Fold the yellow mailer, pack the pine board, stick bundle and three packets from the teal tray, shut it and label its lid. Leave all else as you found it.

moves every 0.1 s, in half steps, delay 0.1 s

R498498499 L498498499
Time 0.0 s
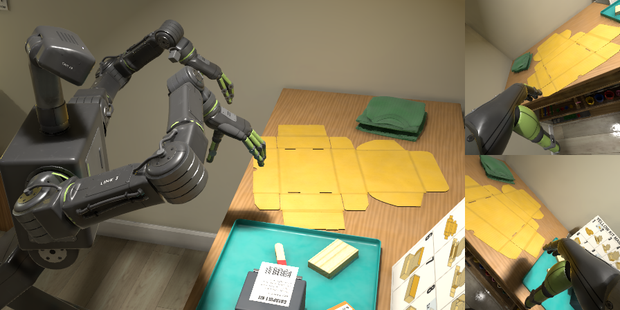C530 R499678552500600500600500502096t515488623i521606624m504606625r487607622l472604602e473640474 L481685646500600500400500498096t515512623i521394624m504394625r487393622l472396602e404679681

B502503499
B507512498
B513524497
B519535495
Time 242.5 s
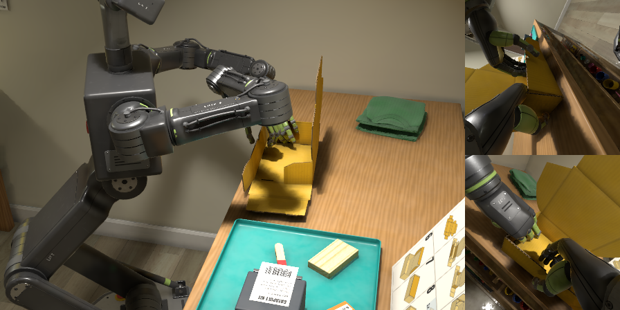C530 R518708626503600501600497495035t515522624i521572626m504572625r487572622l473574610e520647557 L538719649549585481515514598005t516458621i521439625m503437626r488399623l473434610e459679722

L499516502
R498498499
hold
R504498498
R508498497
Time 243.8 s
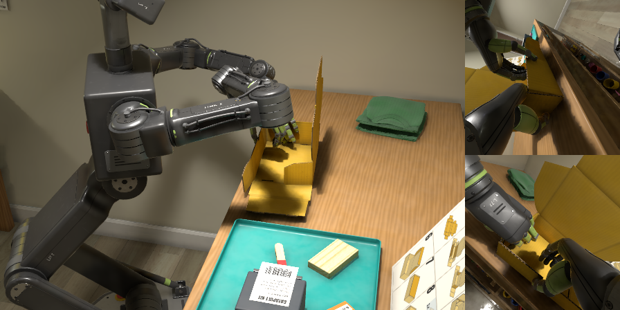C530 R522707626502600501600498495037t516519625i521572626m504572625r487572622l473574610e520647555 L538719649550585481515514598005t517458621i521439625m503437626r488399623l473434610e458679722

R501500498t499504500
hold
Rt499505499 Lt501489495i500506498
Rt499506499 Lt501493497i500504499m501503499r500499500
Lt501495498i500503499m501502499
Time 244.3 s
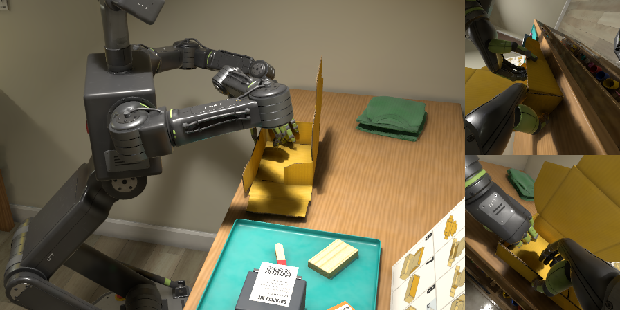C530 R522708626502600501600498495037t515520625i521572626m504572625r487572622l473574610e520647555 L538719649550585481514514598005t516458621i521439625m503437626r488399623l473434610e458679722

Rt499506499 Lt500497499i500502499
Lt500499500i501501500r500499499l499500500
Rt499506499 Lr500498499
Lt500499500i501500500l500501500
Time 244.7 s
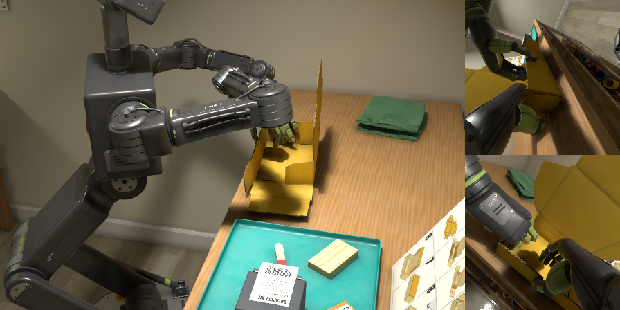C530 R522708626502600501600498495036t515521624i521572626m504572625r487572622l473574610e520647555 L538719649550585481514514598006t516460622i521439624m504437625r488398622l472434610e458679722

Rt499506499 Lt500499500m500501500r500501500
L497516503501502498500t500499500i500499501r500501500l501502500
R503498497t500506499 L497516503503502497500t501500500i500499501
Rt500506499 L497516500504500495500
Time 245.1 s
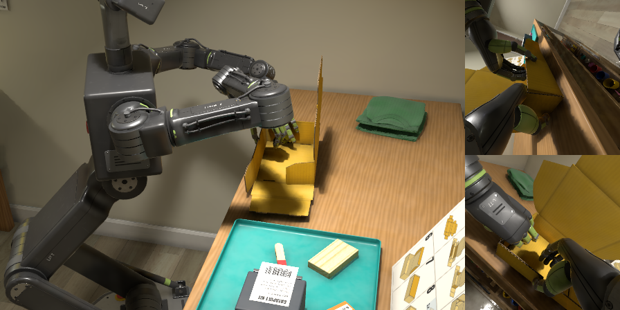C530 R522708626502600501600498495035t515522624i521572626m504572625r487572622l473574610e520647555 L538719649550584481515513598007t516461622i521440624m504438626r488398622l473435610e458679722

R504500498 L497516500505500494500t499500500m500502499l500501500
R505500497 L496516499505502491500
L496518499505502491500
R503498497t500504500 L496518499505500491500l500501500
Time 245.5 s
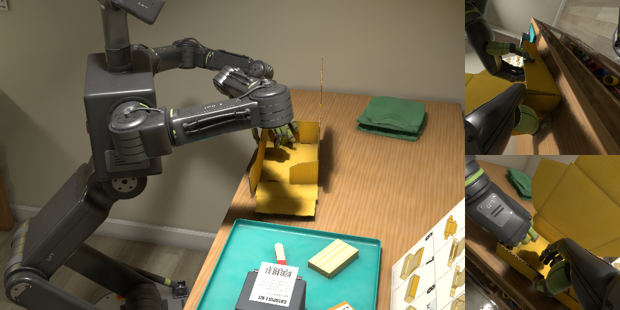C530 R523708625502600501600498495033t515524624i521572626m504572625r487572622l473574610e520647554 L538719649554583484515510598008t516462623i521440624m504439625r488398622l473436610e458678723

R501496498 L496518499505500491500t499500500i500499500
R501496498
R501498498t500502500 L496518499504502493500l500501500
R501498498 Lt500499500
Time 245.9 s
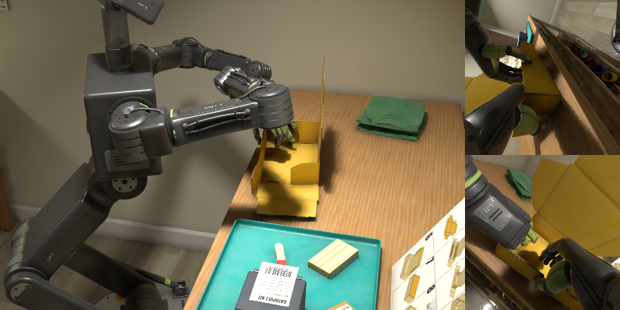C530 R523708625503600501600498495033t515524624i521572626m504572625r487572622l473574610e520647554 L538719649556582486515507599009t515463623i521440624m504439625r488398622l473437610e457678723

Rt500501500
Ll500501500
L497518500
R498498499t501501499
R490496499 L497516500501500498500l500501500
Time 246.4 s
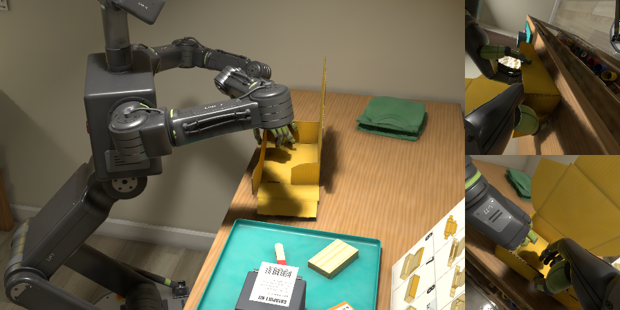C530 R523708625503600501600498495033t515523625i521572626m504572625r487572622l473574610e520647554 L538719649556582486515506599009t516463623i521440624m504439625r488398622l473439610e457678723

R482492503t501500499 L497514500503500505500
R483486501t500499500e495486509 L500512500503502508500
R487480497t500498501 L500508500504500511500l500501500
R490470494 L500506500507500517500
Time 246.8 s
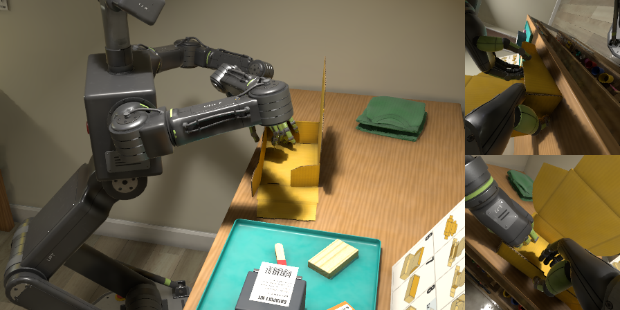C530 R520704626503600501600497495034t515522624i521572626m504572625r487572622l473574610e520644555 L538719649549586489514505599009t515463623i520440624m504439625r488398622l473439610e460677722

R494458489t500498500i500501500m500501500r500501500l500501500 L498502499509500521500
R492456485500496500500 L498498499507500522500
R490456481500490500500t500497500i500503500m500503500r500503500l500504500 L500496497509498523500
R489460472500484500500t500497500 L501494498510498525500
